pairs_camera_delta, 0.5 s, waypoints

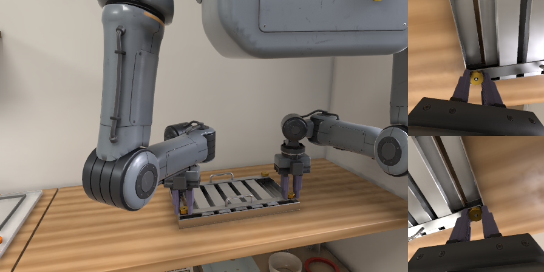R 264 175 906, 3 97 26, 100 -5 7, 26. L -57 204 832, 3 97 25, 99 0 -11, 26. Base. Camera 458, -3 -97 -26

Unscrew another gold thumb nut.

R: position x=-1 y=-2 z=+1 rotation rx=-0.8 ry=-27.8 rz=-7.4 grip=+12 | L: position x=+1 y=-1 z=+4 rotation rx=-0.3 ry=-27.7 rz=-7.3 grip=+15 | base forward=+0 left=+0 turn_left=+0.0
